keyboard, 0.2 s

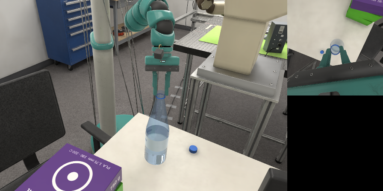R 72 416 659, 1 94 -34, -100 0 -3, 28. Camera 746, 2 55 84, 100 -3 0

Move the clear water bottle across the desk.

> a2 s1 x28
